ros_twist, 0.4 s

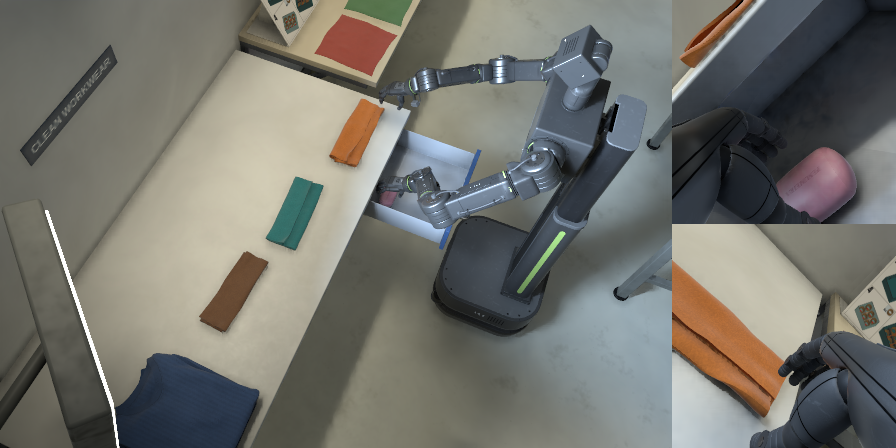R 614 -122 883, 10 0 -100, 100 0 10, 55, tips 13 5 105, 18 73 105, 3 73 105, -11 73 102, -23 75 92. L 503 116 698, 12 0 -99, -99 0 -12, 68, tips 12 1 105, 18 -79 105, 3 -79 105, -10 -80 103, -22 -78 90. Base. Camera 262 1352 2641, 17 -46 -87, -92 -39 3

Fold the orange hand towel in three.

right_twist: {linear: {x: 0.000, y: 0.000, z: 0.000}, angular: {x: 0.00, y: 0.00, z: 0.00}}
right_gripper: {position: 0.056}
right_thumb: {thumb_x: 0.000, thumb_y: 0.000, thumb_z: 0.000}
right_index: {index_x: 0.000, index_y: 0.000, index_z: 0.000}
right_middle: {middle_x: 0.000, middle_y: 0.000, middle_z: 0.000}
right_ring: {ring_x: 0.000, ring_y: 0.000, ring_z: 0.000}
right_little: {little_x: 0.000, little_y: 0.000, little_z: 0.000}
left_twist: {linear: {x: -0.056, y: -0.005, z: 0.158}, angular: {x: 0.00, y: 0.00, z: 0.00}}
left_gripper: {position: 0.068}
left_thumb: {thumb_x: 0.000, thumb_y: 0.000, thumb_z: 0.000}
left_index: {index_x: 0.000, index_y: 0.000, index_z: 0.000}
left_middle: {middle_x: 0.000, middle_y: 0.000, middle_z: 0.000}
left_ring: {ring_x: 0.000, ring_y: 0.000, ring_z: 0.000}
left_little: {little_x: 0.000, little_y: 0.000, little_z: 0.000}
cmd_vel: {linear: {x: 0.000, y: 0.000}, angular: {z: 0.000}}
